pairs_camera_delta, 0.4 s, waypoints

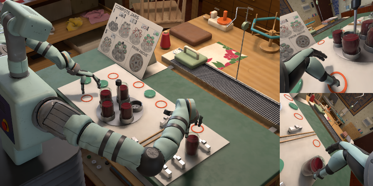R 211 148 1573, 1 80 60, 58 -49 65, 74, tips 13 -4 105, 18 82 105, 3 83 105. L -243 -19 1939, 22 95 25, -87 30 -39, 74, tips 13 4 105, 18 -83 106, 3 -83 105. Base. Camera 1195, -1 -80 -60

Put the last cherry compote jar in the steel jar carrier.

R: position x=+3 y=+2 z=-2 rotation rx=-0.1 ry=+0.1 rz=+0.0 grip=+1 thumb thumb_x=+0 thumb_y=+0 thumb_z=+0 index index_x=+0 index_y=+1 index_z=+0 middle middle_x=+0 middle_y=+1 middle_z=+0 | L: position x=+0 y=+0 z=+0 grip=+1 thumb thumb_x=+0 thumb_y=+0 thumb_z=+0 index index_x=+0 index_y=+0 index_z=+0 middle middle_x=+0 middle_y=+0 middle_z=+0 | base forward=+0 left=+0 turn_left=+0.0
